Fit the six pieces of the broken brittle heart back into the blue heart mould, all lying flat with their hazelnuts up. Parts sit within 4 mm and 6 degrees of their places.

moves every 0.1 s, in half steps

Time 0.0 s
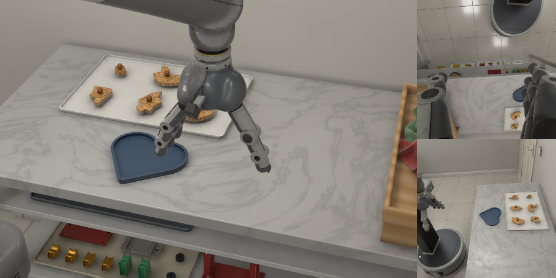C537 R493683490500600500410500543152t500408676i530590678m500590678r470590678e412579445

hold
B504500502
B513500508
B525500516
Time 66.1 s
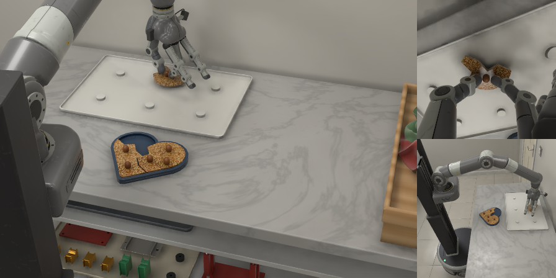C537 R463754682500600500575500434015t500479676i530624657m500518678r470622659e434642598

Rt500505500m500495500
Rt500501500m500499500
Rt500504498i500498502m500494497r500501499
Rt500507497i500494505m500488495r500497502
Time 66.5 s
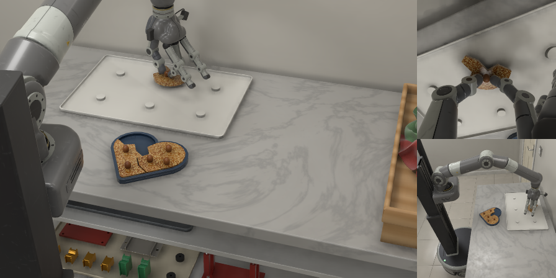C537 R463754682500600500575500434012t500481676i530624657m500517678r470622660e434642598

R502500499t500510496i500493506m500486494r500493505
R502494499i500492506r500492506
R500484500i500492506m500486495r500495504
R500470500i500492506r500498501
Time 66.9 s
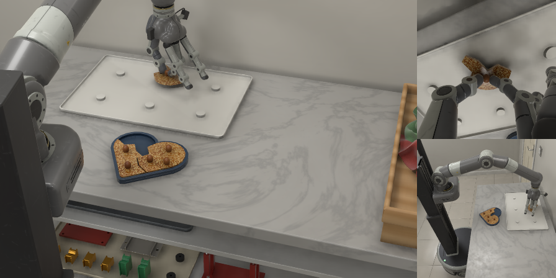C537 R463754682500600500575500434010t500482676i530616664m500515677r470610669e434641598

R500460500i500492505
R500464500i500492505
R498474501i500492505r500503498
R498488501i500492505
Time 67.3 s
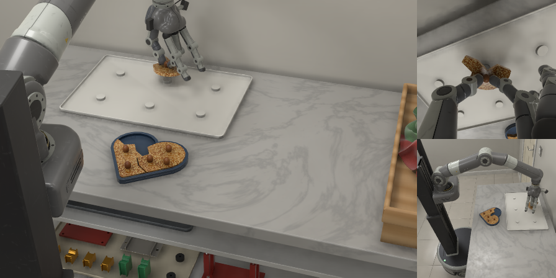C537 R463746682500600500575500434010t500482676i530606670m500515678r470604673e433637597

R501494502i500492504r500504497
hold
hold
R499498496500496500500i500497501
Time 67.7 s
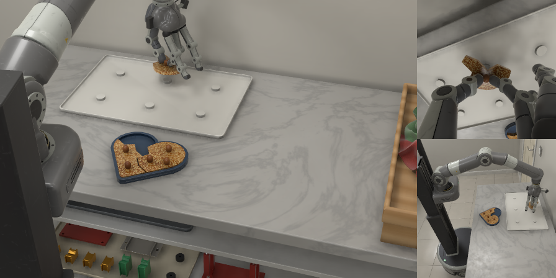C537 R463745682500600500575500434010t500482676i530597675m500515678r470602674e433637597

R498494490500488500500
R494492474500470500500e512470480
R492494458500450500500e516454470
R487496441500430500500e519444462
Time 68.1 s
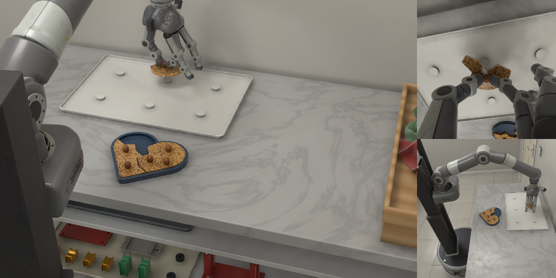C537 R462744677500600500588500453010t500482676i530595676m500515678r470602674e435630593

R483496431500418500500e523440454
R484496427498412501500
R483496425498410501500
R485498424499410503500
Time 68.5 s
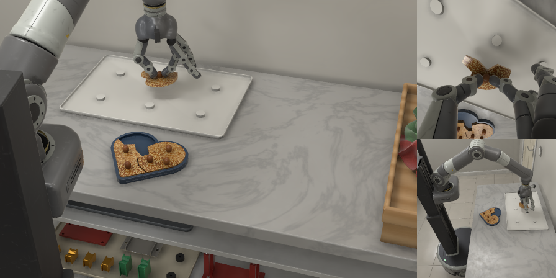C537 R459744663500600500600500509010t500482676i530595676m500515678r470602674e440618582

R485500426499410503500
R485500426498410501500
R485500424498410501500e527470450
R485500424498410501500e529474449
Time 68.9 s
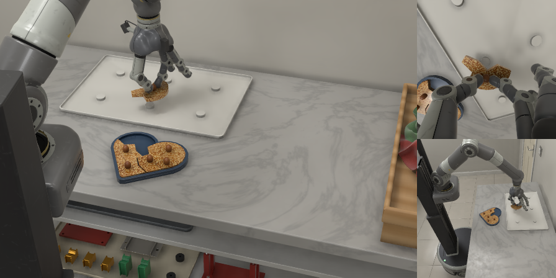C537 R455744645500600500564500577010t500482676i530595676m500515678r470602674e445609571

R485500426496410501500
R484500427496410501500
R484500427498410501500
R485500424498410501500
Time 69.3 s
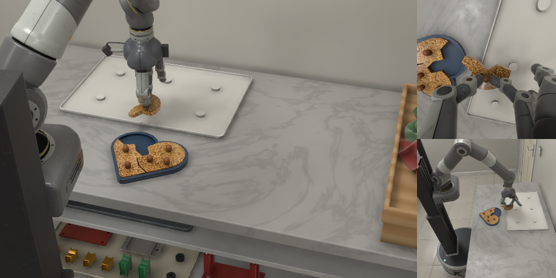C537 R452744630500600499508501600010t500482676i530595676m500515678r470602674e449603560

R485500424496412501500e517482452
R484504427496412501500e517486452
R484508429498414501500e513488458
R487516441498426501500
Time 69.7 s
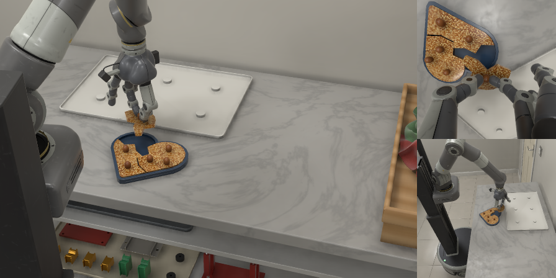C537 R448745614500600498443502582010t500482676i530595676m500515678r470602674e452600550

R490524454498442501500
R495530472498466501500
R499526486500486500500
R498518494500494500500
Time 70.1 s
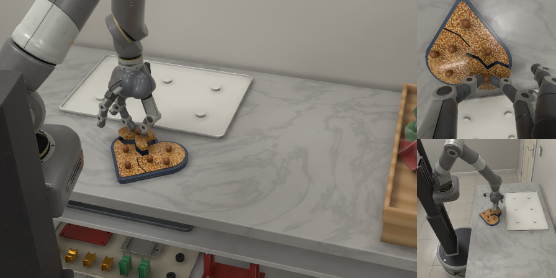C537 R447750605501600498417502555010t500482676i530595676m500515678r470602674e454601549

R497510499
hold
hold
hold
R502500499
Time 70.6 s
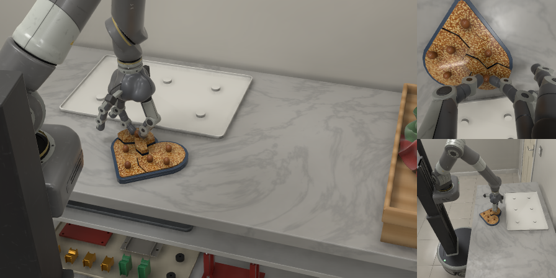C537 R446752605501600498416502554010t500482676i530595676m500515678r470602674e454602550

R502504499499502498500
R499508498
R497512499
R500512500
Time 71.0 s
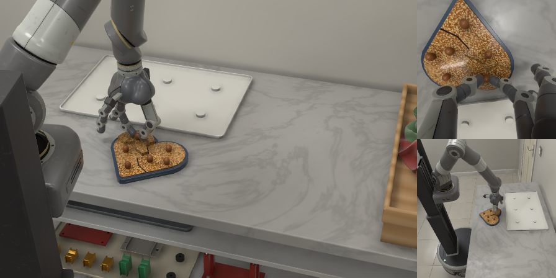C537 R446754605502600498416503555010t500482676i530595676m500515678r470602674e454602552

R500512500
R500508500
R500504500500502500500
hold
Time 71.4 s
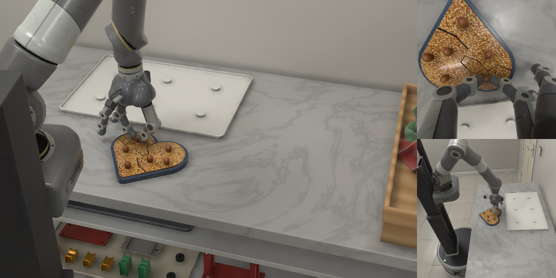C537 R446756605502600498417503556010t500482676i530595676m500515678r470602674e455603553

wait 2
Rt500505498m500493497r500503498
Rt500499500m500499500r500501500
R500498500t500498500m500501500
R500496500t500497500m500503500
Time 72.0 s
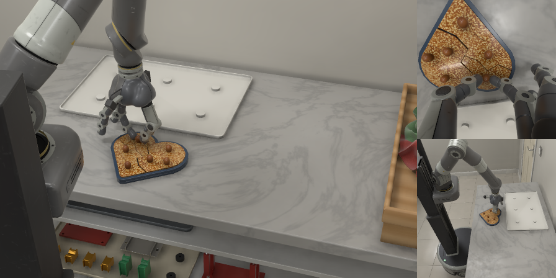C537 R446755605502600498417503556014t500480676i530595676m500517678r470602674e455603553

Rt500497500m500504500
Rt500496500i500509496m500506500r500507496
Ri500519490r500513491
Ri500520488r500511492
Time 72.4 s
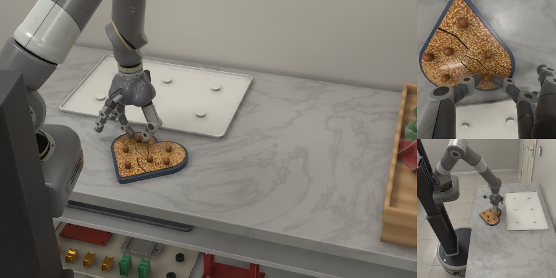C537 R446755605502600498417503556023t500476676i530608670m500522678r470610669e454603553

R500498500i500516489r500510492
R500492500t500499500i500512491r500512491
R500484500i500508493r500510492
R501466497i500505496
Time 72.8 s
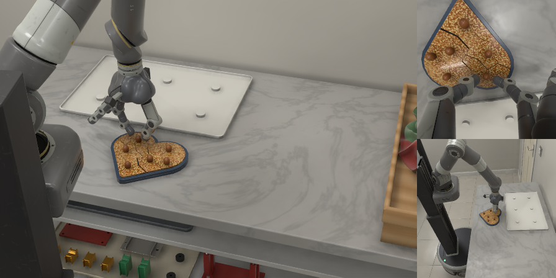C537 R446753605502600498417502555024t500475676i530623659m500523678r470622660e454602552

R504448494i500502498
R510436481i500504496
R519434467i500503497r500501499e483460431
R523436456501500502500i500503497
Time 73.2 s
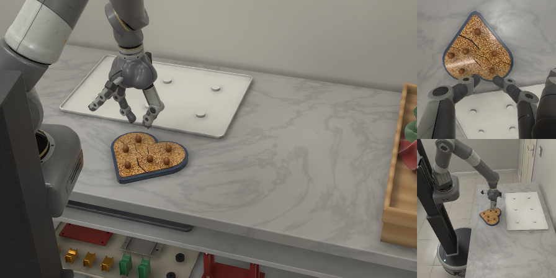C537 R449740601502600498417503555024t500475676i530622660m500523678r470624658e450594540

R524436454i500504496
R518436465
R510440481
R504458494
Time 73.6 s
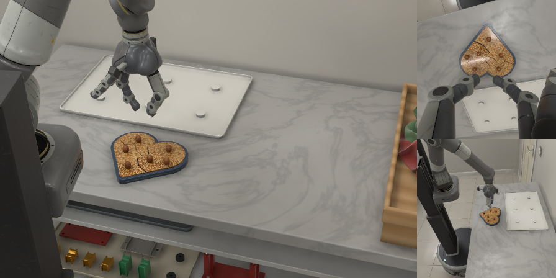C537 R453725593502600499417502555024t500475676i530622659m500523678r470624657e441585527

R502478499
R503490501
hold
hold
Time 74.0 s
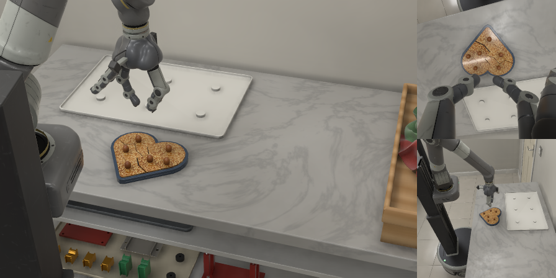C537 R453723593501600499417502555024t500475676i530622659m500523678r470624657e439584525

hold
hold
hold
hold
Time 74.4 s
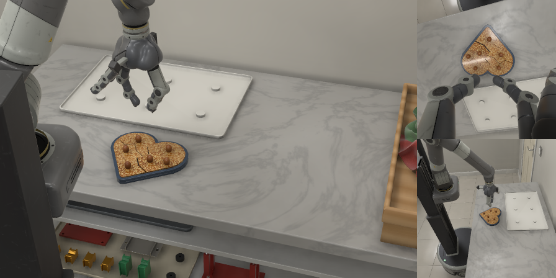C537 R453723593501600499417502555024t500475676i530622659m500523678r470624657e439584525

hold
hold
hold
hold
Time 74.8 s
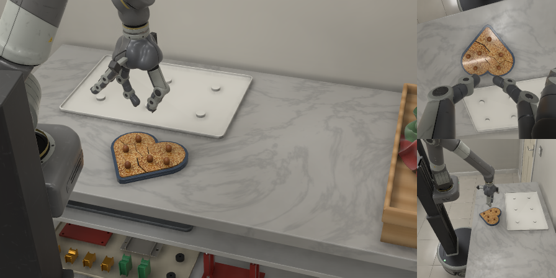C537 R453723593501600499417502556024t500475676i530622659m500523678r470624657e439584525

done
